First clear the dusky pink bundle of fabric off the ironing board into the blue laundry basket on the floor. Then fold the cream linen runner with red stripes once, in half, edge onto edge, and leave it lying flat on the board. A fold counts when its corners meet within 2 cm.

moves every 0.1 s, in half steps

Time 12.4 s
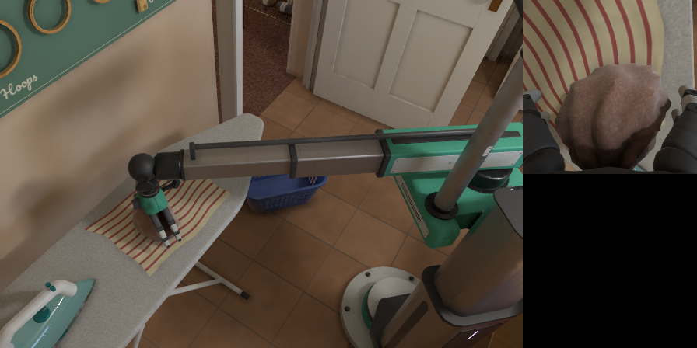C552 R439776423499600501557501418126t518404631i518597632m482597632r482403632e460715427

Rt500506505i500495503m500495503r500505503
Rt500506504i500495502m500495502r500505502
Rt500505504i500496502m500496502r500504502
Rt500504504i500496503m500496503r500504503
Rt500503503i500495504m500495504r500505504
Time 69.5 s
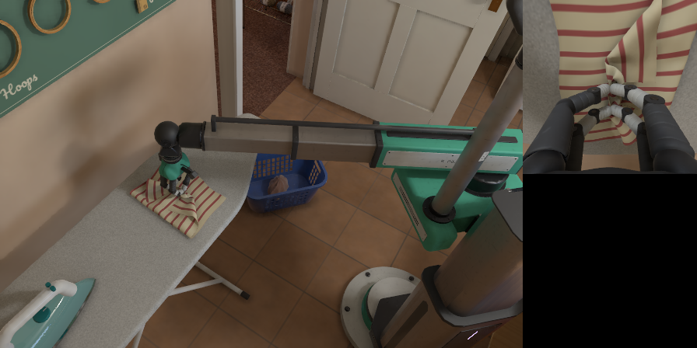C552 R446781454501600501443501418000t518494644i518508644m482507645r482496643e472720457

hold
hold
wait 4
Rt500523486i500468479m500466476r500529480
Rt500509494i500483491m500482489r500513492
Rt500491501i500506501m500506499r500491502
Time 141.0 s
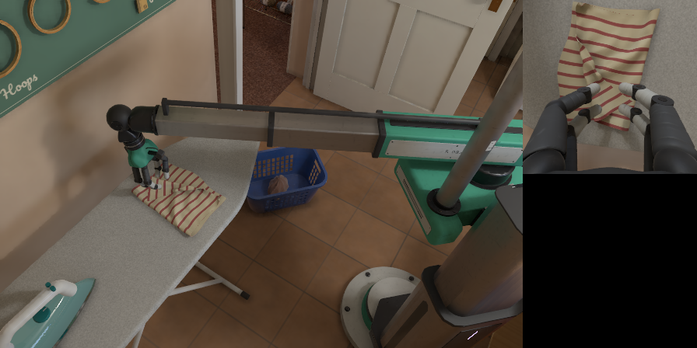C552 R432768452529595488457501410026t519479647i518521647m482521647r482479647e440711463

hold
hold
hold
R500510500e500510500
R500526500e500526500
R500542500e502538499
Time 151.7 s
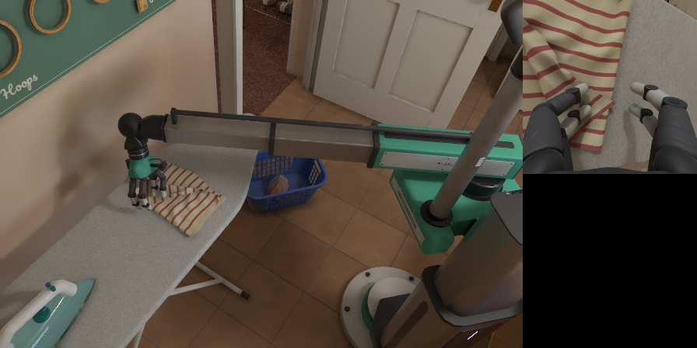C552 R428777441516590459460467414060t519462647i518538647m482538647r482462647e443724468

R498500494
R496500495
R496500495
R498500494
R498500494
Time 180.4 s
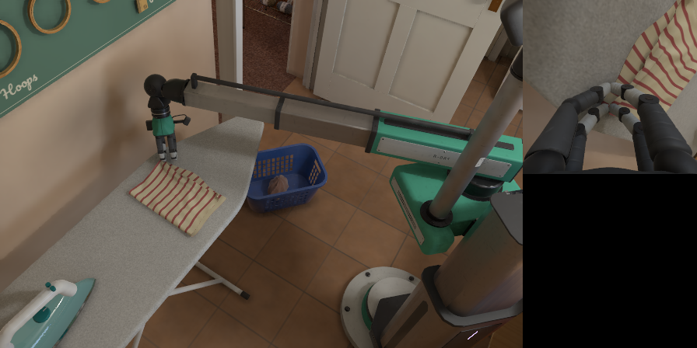C552 R437780487509592462508462408000t519496647i518506648m482505648r482492649e454725507

hold
hold
hold
hold
R501500504
R502500506
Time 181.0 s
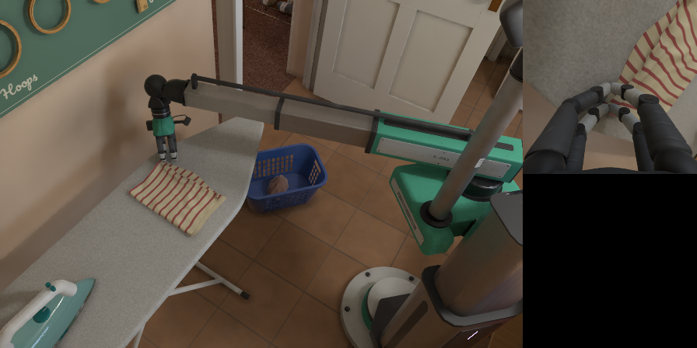C552 R438780488509592462508462408000t519496647i518506648m482505648r482492649e454725507

R500500507
R500500507
R502500509
R500500507
hold
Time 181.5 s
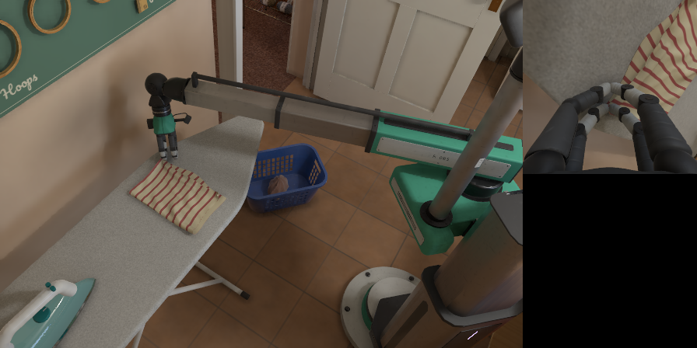C552 R438780489509592462508462408000t519496647i518506648m482505648r482492649e454725509

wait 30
Rt500507496i500489495m500488494r500514493
Rt500499498i500498497m500498497r500505496
Rt500491499i500507498m500508498r500495497
Rt500489500i500509499m500511499r500493498
Rm500512499r500492498
Rm500507500r500494500
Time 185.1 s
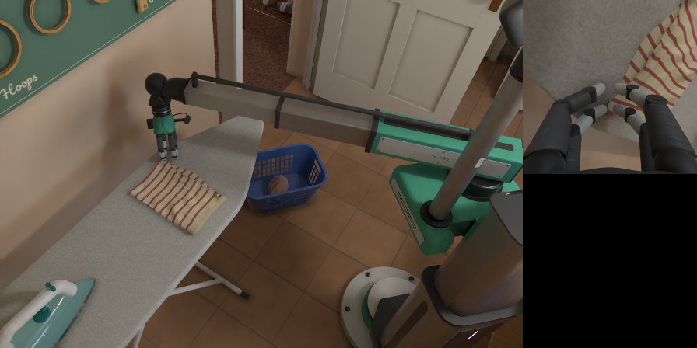C552 R438780489509592462508462408013t519485647i518514646m482514646r482486646e454725509

Rr500498500
Ri500501500m500500501
Rm500499500
Rm500499500
R501500504
R499500508
R498498511497500500500
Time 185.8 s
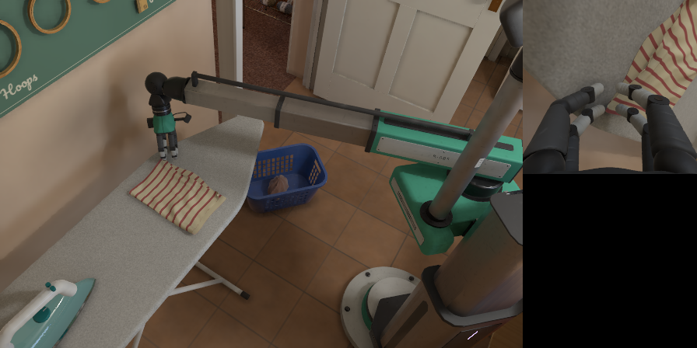C552 R438780491509592462508461408016t519484647i518516646m482516647r482484646e454725510

R498498514
R498498514497500500500
R498498511
R498496511494500499500
R501492514490502500500
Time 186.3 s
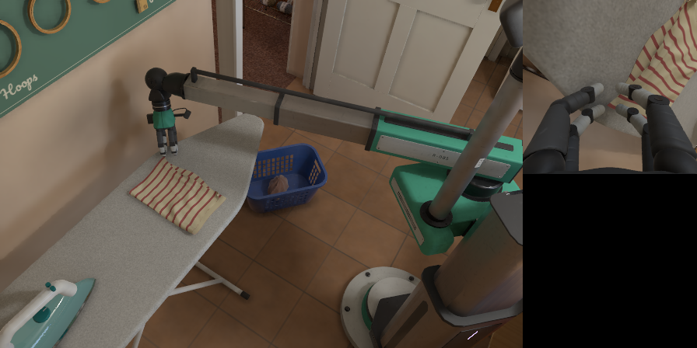C552 R437779494510590458507458410016t519484647i518516646m482516647r482484646e453725515

R502490516487504500500
R503488515487504500500
R502492509492502499500
R501496504
hold
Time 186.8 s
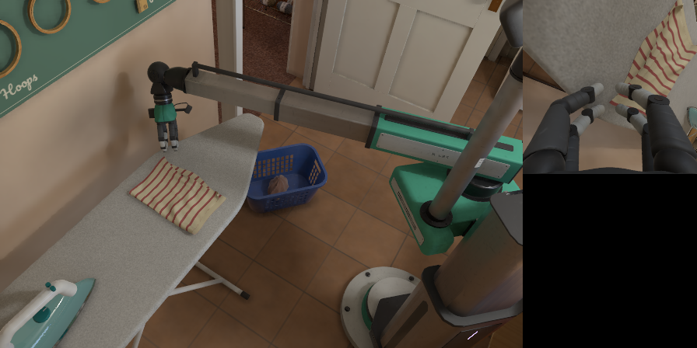C552 R437776497509587452505451413016t519484647i518516646m482516647r482484646e454725522

hold
hold
R500494500
R500480500e500480500
R500464500e501466502
R500456500e501458502
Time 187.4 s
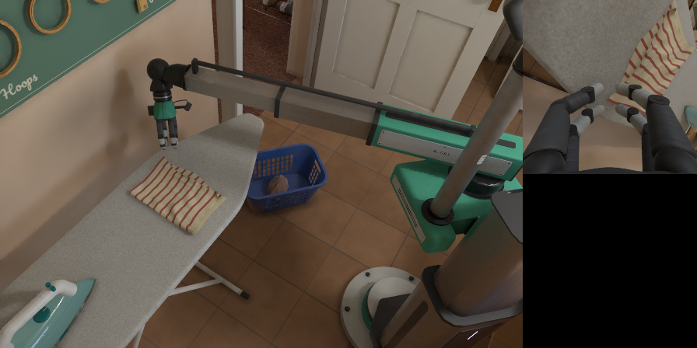C552 R437772497509587452505451413016t519484647i518516646m482516647r482484646e454721522

R500460500e500460500
R500474500
hold
hold
hold
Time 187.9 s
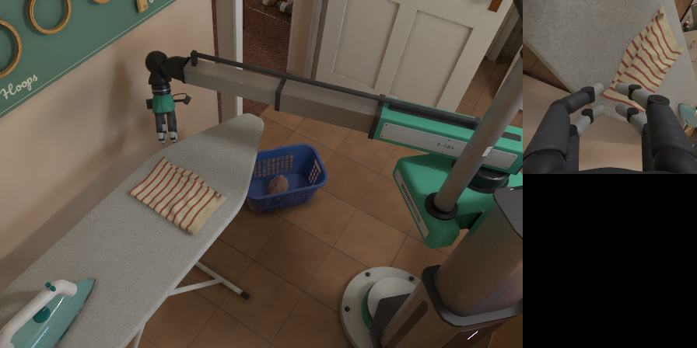C552 R437766497509587452505451413016t519484647i518516646m482516647r482484646e454715522

hold
R508500491500506500500t500498499i500503500m500502500r500498500
R517502483502512499500t500490499i500510500m500510500r500490500
R523502478503516500500t500490500
R524504475504518499500
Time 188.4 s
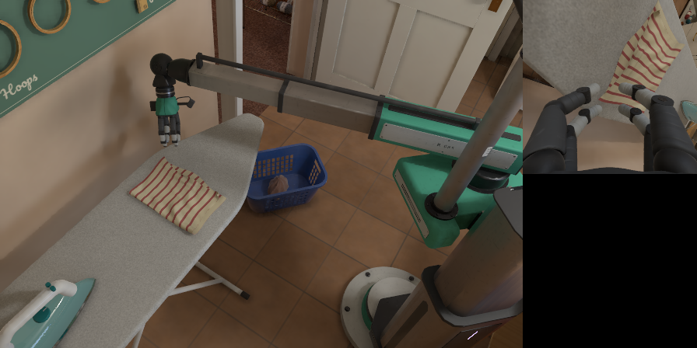C552 R440767494507587452500452412027t519479646i518521646m482520647r482480646e459715518

R527504473503518498500
R527504470503520498500
R531504467504522499500
R529504466504524499500
R534504465503524498500
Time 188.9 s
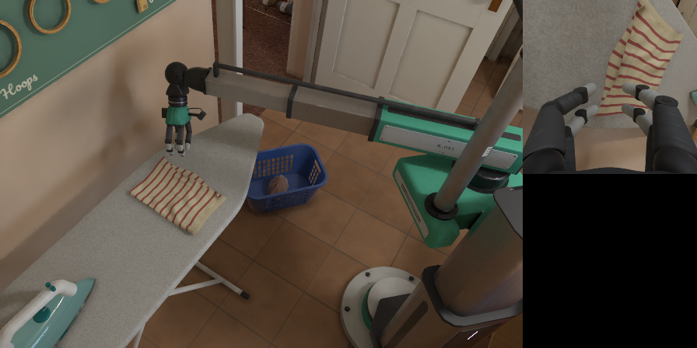C552 R447768485498589455479456413036t519474647i518526646m482526647r482474646e472715508

R535506464505526496500
R538506460505526496500
R538504460505526496500
R538504460504528495500
R536504458504528495500
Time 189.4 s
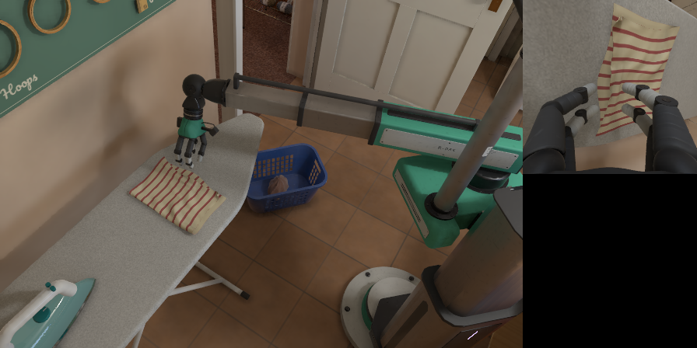C552 R457769474490591461456461419036t519474647i518526646m482526647r482474646e487715495

R536504458505526496500
R538504460502526496500
R536504461502528496500
R534504462504528495500
R534502462504526495500
